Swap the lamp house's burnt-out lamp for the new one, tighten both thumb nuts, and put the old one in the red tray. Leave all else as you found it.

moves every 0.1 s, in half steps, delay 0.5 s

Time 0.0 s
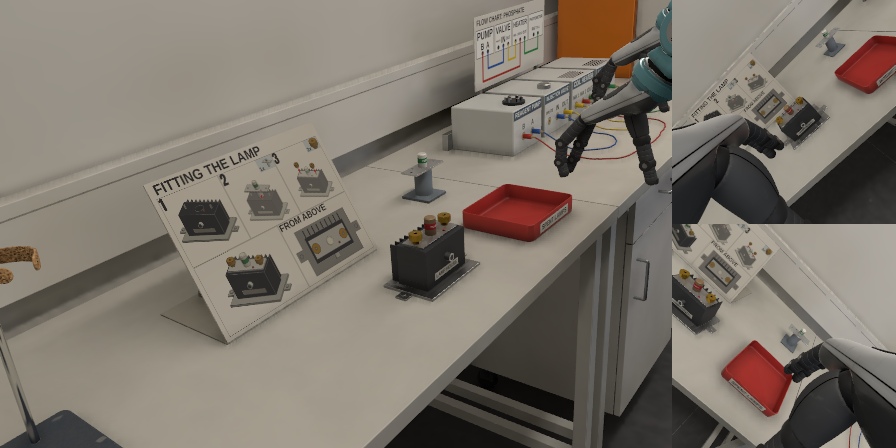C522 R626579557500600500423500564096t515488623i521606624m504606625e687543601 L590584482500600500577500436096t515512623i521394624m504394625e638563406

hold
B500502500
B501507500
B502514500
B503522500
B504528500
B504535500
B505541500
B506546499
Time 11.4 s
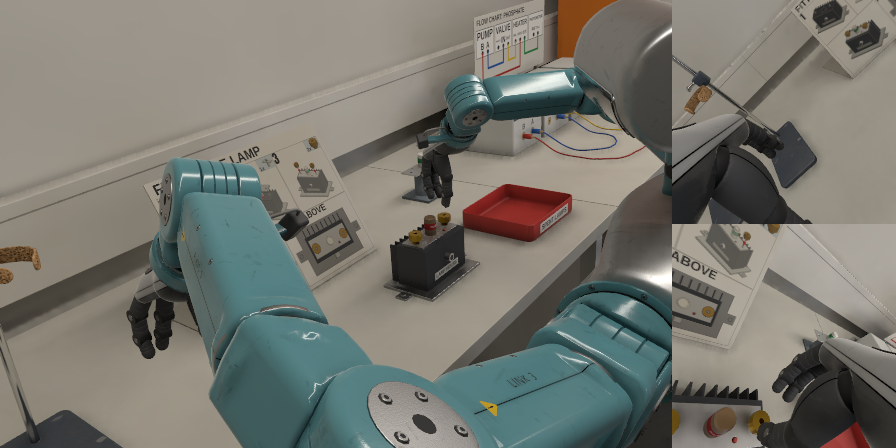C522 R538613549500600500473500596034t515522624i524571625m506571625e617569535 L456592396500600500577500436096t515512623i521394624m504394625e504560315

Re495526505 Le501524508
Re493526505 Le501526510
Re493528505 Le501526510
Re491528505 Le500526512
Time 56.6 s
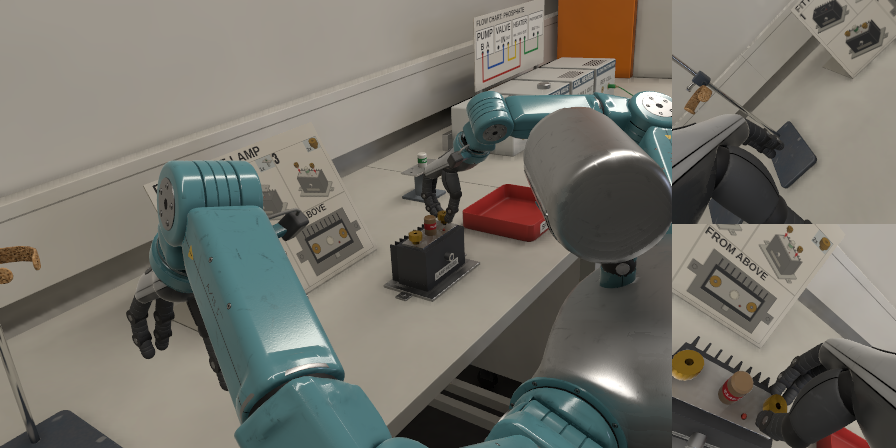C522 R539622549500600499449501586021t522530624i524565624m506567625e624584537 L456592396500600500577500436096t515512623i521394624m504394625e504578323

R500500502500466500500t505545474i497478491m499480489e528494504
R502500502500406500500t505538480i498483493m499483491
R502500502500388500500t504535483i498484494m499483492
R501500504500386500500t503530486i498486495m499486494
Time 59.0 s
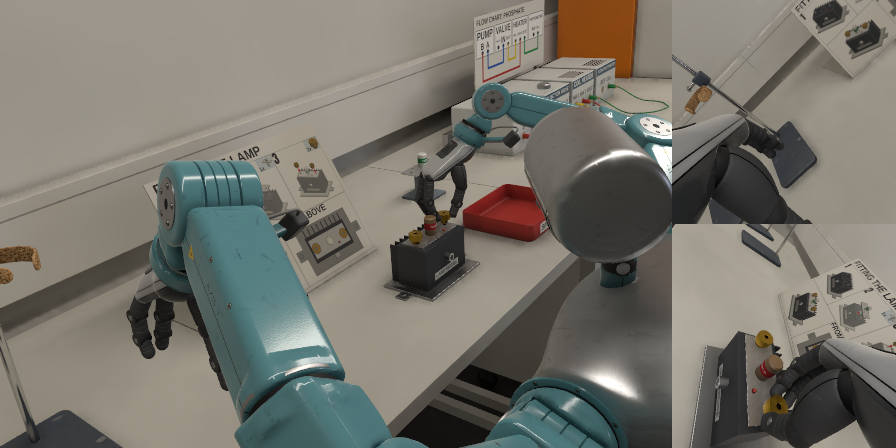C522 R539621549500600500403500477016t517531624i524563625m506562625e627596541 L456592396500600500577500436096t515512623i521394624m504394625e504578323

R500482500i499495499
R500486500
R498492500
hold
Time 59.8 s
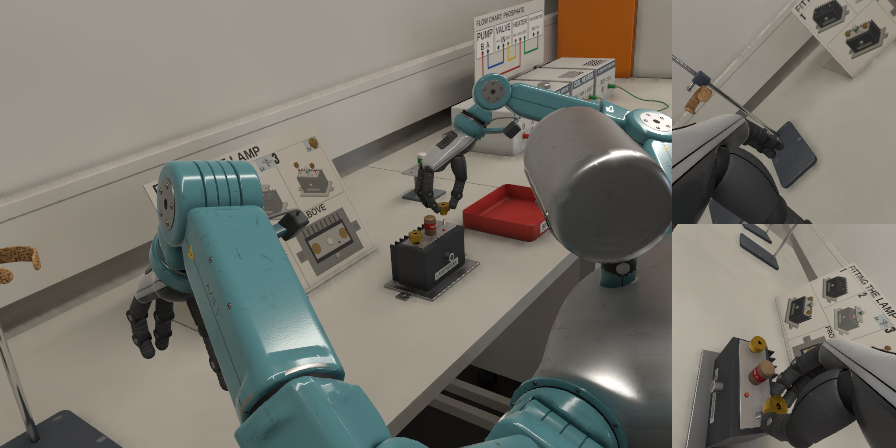C522 R539617550500600500403500477017t517531624i524564625m506563625e627593541 L456592396500600500577500436096t515512623i521394624m504394625e504578323

R544484522500518500500
R564498534500524500500
R577514544500530500500
R577524544500532500500
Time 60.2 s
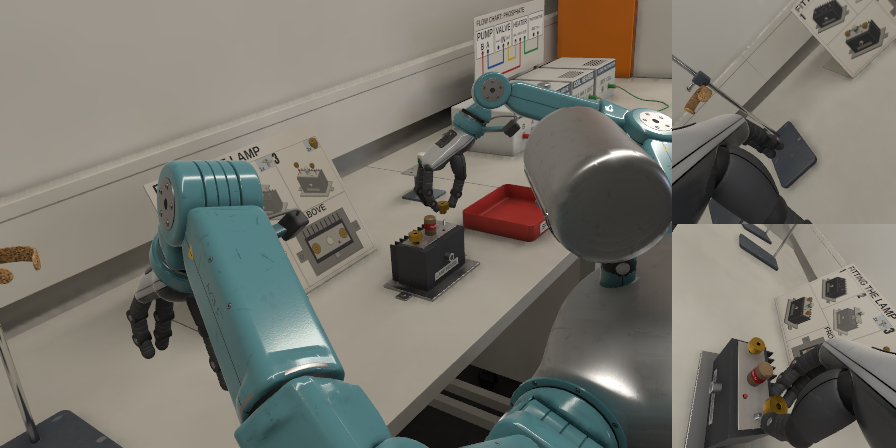C522 R539616550500600500403500477017t517531624i524564625m506563625e626593541 L456592396500600500577500436096t515512623i521394624m504394625e504578323

R558542532500532498500
R538558519500530498500
R519570510500526500500
R507574505500524500500
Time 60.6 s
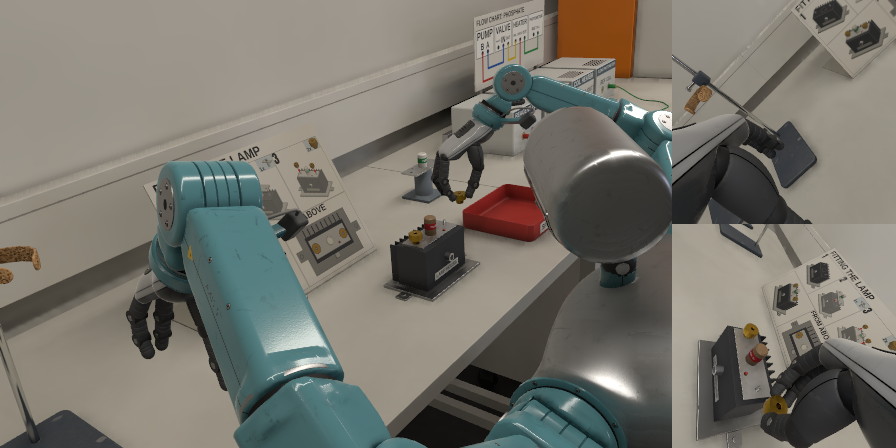C522 R550614555499600500400499493017t517531624i524564625m506563625e634594540 L456592396500600500577500436096t515512623i521394624m504394625e504578323

R500572502500522500500
R498564500500518500500
R500548500500514500500
R500534498500508500500
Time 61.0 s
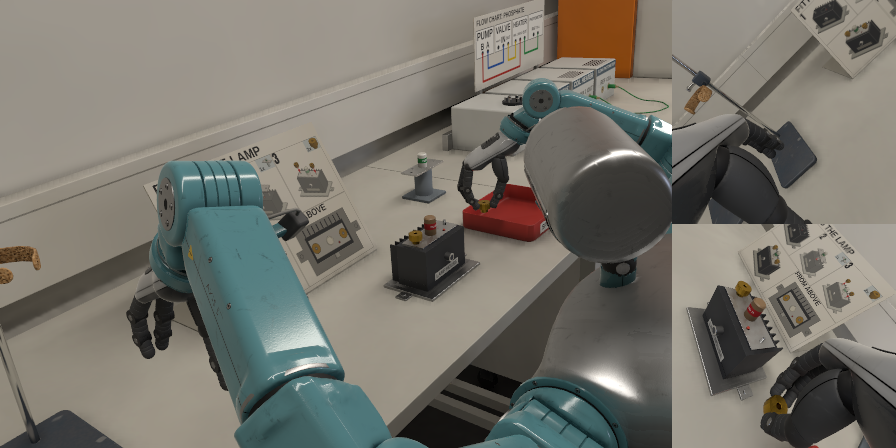C522 R561624562500600500401500516017t517531624i524564625m506563625e646603538 L456592396500600500577500436096t515512623i521394624m504394625e504578323

R500526498500504500500
R500520500t500508498i499496499m500496498
R500514500t500503500i500499500m500499500
Rt500499500i500501500m500501500
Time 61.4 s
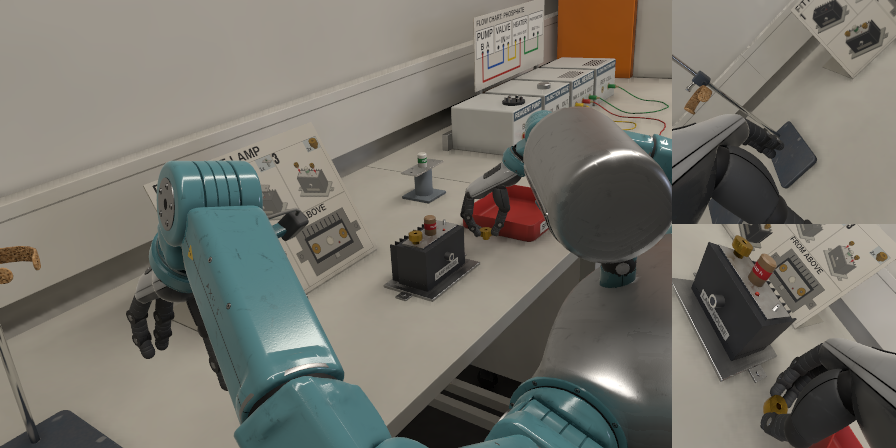C522 R561639562500600500405500530017t517531624i524564625m506563625e651608536 L456592396500600500577500436096t515512623i521394624m504394625e504578323

R500502500t500499500
Rt500498500i500502500m500502500
Rt500498500i500503500m500503500
Rt500494500i500506500m500506500
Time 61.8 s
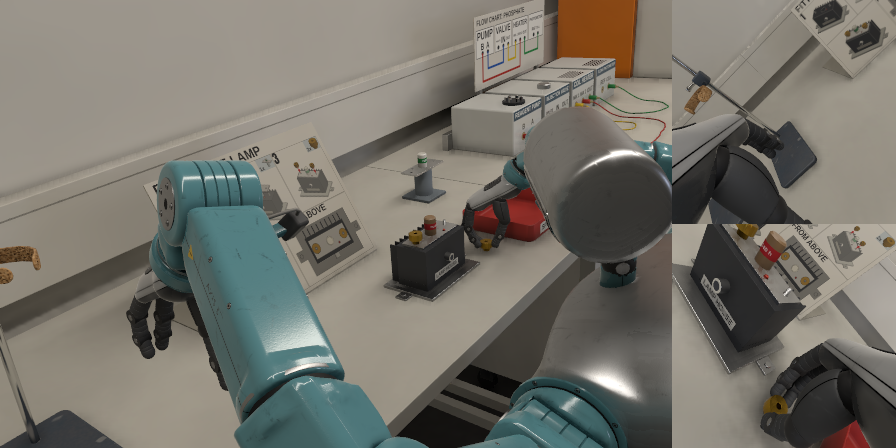C522 R561644562500600500406500533017t517531624i523564625m506563625e652610536 L456592396500600500577500436096t515512623i521394624m504394625e504578323

Rt499493500i500506500m500507500
R500496500t499494500i500505500
R500488500
R500476500500502500500t499498500
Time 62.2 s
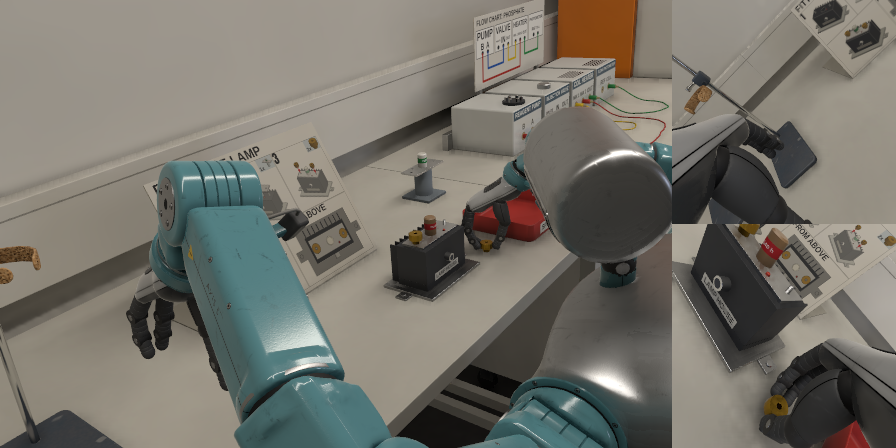C522 R561645562500600500406500533022t517529624i524566625m506565625e652610536 L456592396500600500577500436096t515512623i521394624m504394625e504578323

R500466500500504500500e496484499 Le500500500
R500452498500506500500
R498430500500510500500
R498412500500514500500
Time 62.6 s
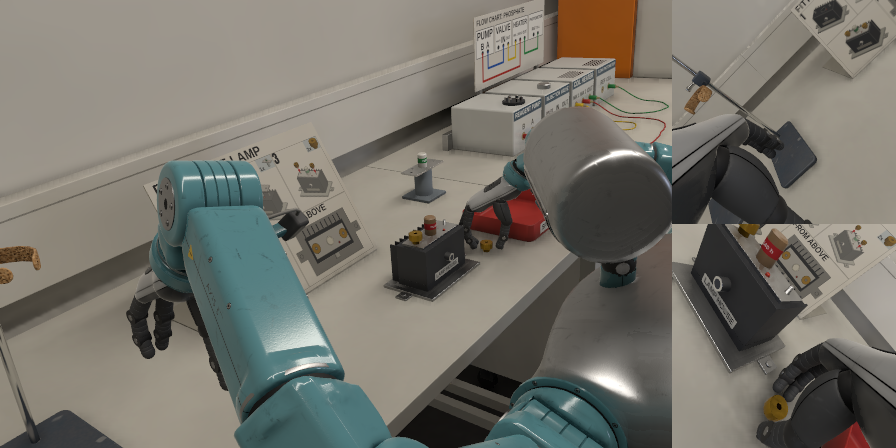C522 R561644562500600500406500533035t516522624i524572625m506572625e652610536 L456592396500600500577500436096t515512623i521394624m504394625e504578323

R496400499500516500500
R483406488500518500500t500502500
R460424467500520500500t500507499i500498500m500498500
R440450450500522500500t500502500i500501500m501500500
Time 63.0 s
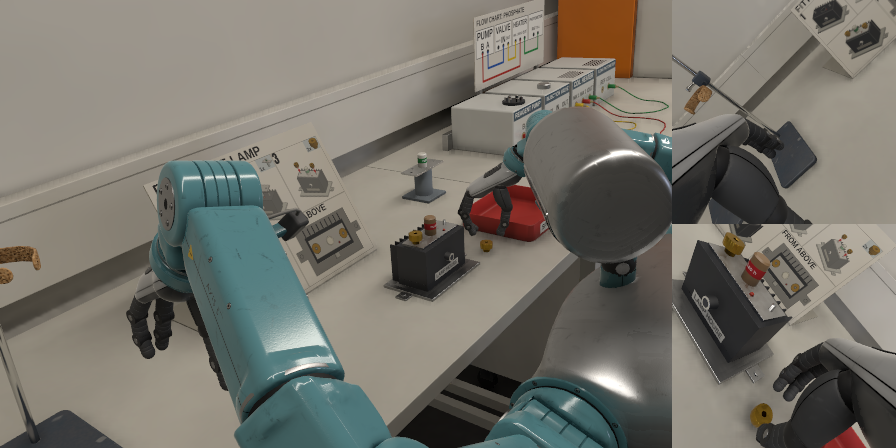C522 R561635562500600500407500537037t515521624i524573625m506573625e651608536 L456592396500600500577500436096t515512623i521394624m504394625e504578323

R427480438500520500500t500505499i500498500m500497500
R422500434500516500500t500498500i500499500m500499500
R420508431500516500500
R422508432500516500500m500501500e426458495
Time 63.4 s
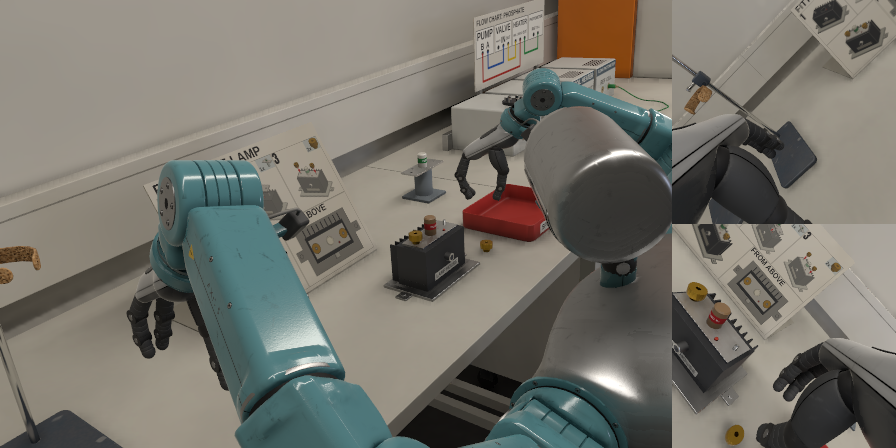C522 R558616560500600500412500548036t515522624i524573625m506573625e646600537 L456592396500600500577500436096t515512623i521394624m504394625e504578323

R427506438500514500500e427458489
R438504448500512502500e435464486
R451504459500510502500
R465502471500508500500
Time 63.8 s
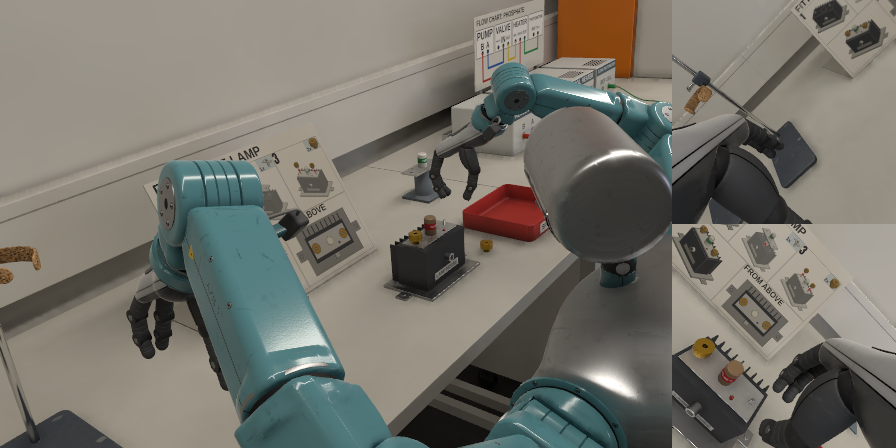C522 R543612547500600500420500560031t515525624i524571625m506571625e633590539 L456592396500600500577500436096t515512623i521394624m504394625e504578323

R480502481
R489502491
R496500498500500502500
hold
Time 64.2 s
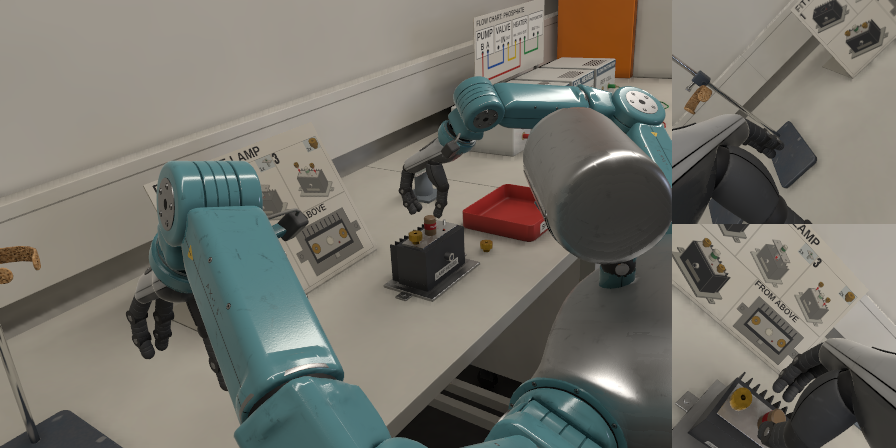C522 R528613534500600500427500568033t515523624i524571625m506571625e617582537 L456592396500600500577500436096t515512623i521394624m504394625e504578323

hold
R500504500500506500500
R500510500500514500500
R498518500500524500500
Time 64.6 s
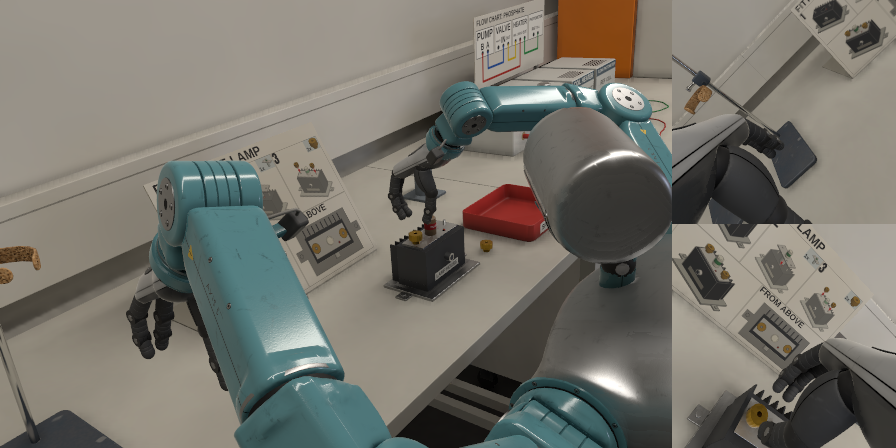C522 R524613531500600500428500570033t515523624i524571625m506571625e611579535 L456592396500600500577500436096t515512623i521394624m504394625e504578323

R498524500500530500500
R500528500500532500500
R500526498500532500500
R500522500500528500500
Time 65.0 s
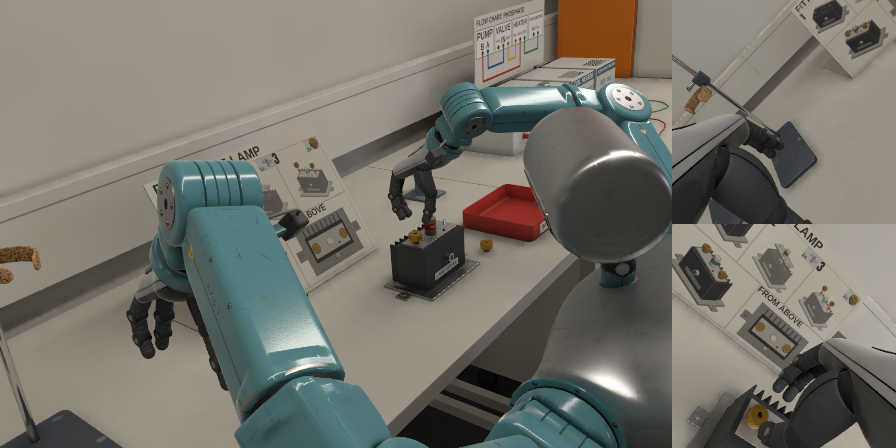C522 R524614531500600500431500572033t515523624i524571625m506571625e611579535 L456592396500600500577500436096t515512623i521394624m504394625e504578323

R498518500500524498500t500502500i500498500m500498500
R500514500500516498500t500507500i500493500m500492500
R500510500500502500500t500504500i500499500m500498500e500496498
R502504500500458500500t502521494i499490497m500491496e532514514
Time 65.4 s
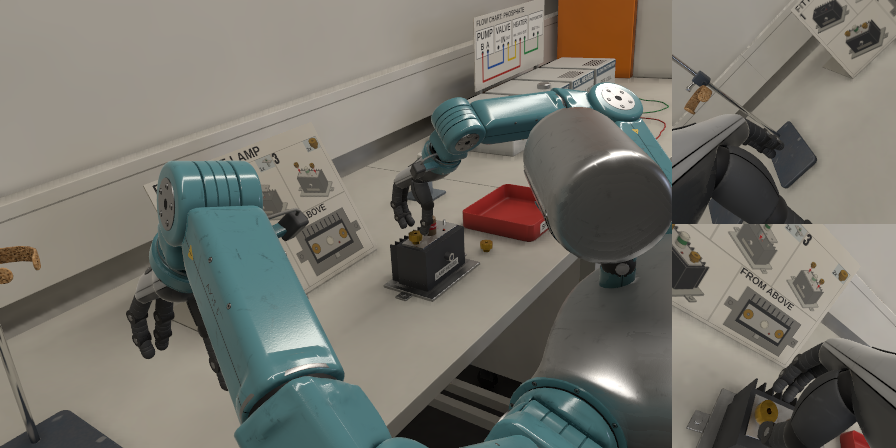C522 R524618531500600500445500584033t515523624i524571625m506571625e607579534 L456592396500600500577500436096t515512623i521394624m504394625e504578323

R502500500500414500500t500501500i500497500m500496500
R502500502500392500500t499495501e572550533
R502500502500388500500t500514496i499495499m500495499
R500500500500390502500t503536484i498484494m499486492
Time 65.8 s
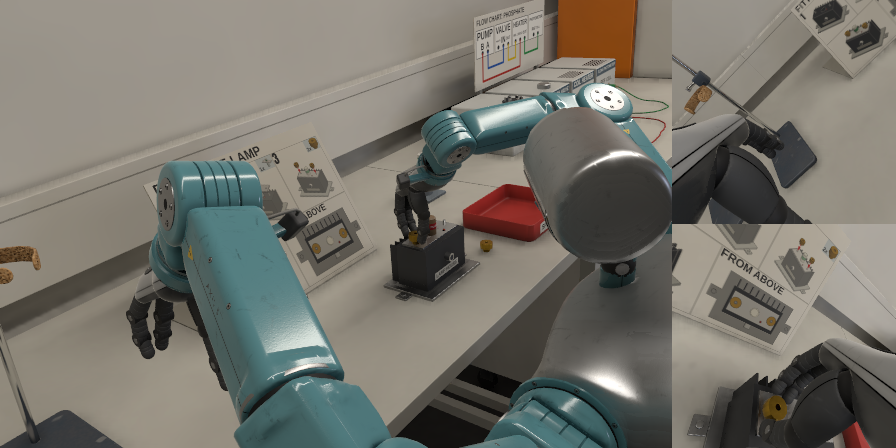C522 R524623530500600500461500592025t515527624i524567625m506567625e602578533 L456592396500600500577500436096t515512623i521394624m504394625e504578323

R500500498498392502500t507547471i497476489m499478487
R498498498498392500500t507544473m499480488
R498498500500392500500t507542475i495475490m501479490e465526508
R496498498500390502500t505536481i495480492m503484493
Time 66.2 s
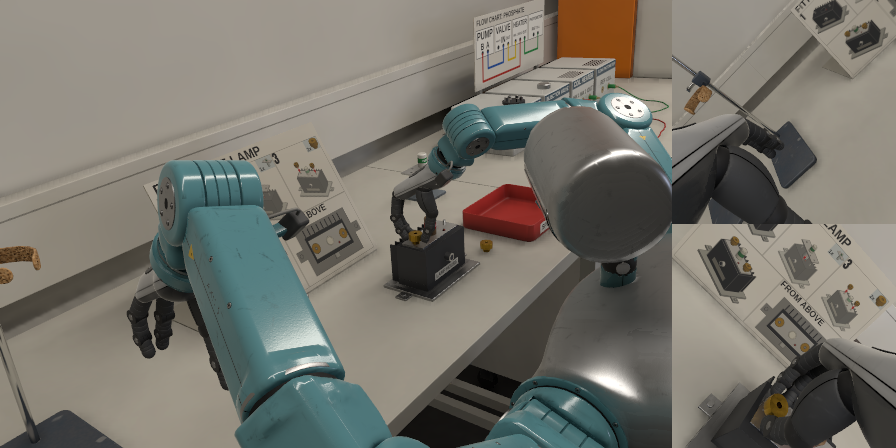C522 R524623531501600500415501553021t516528624i524565625m506563625e613584538 L456592396500600500577500436096t515512623i521394624m504394625e504578323

R496498498500394502500t503528488i497484495m504489496
R497498496500462500500t499512496i501492498m501496498
R499498492500548498500t498500500i500499500m498500499e538488501
R501500492502596498500t498501499i501501500m498501499e566476500
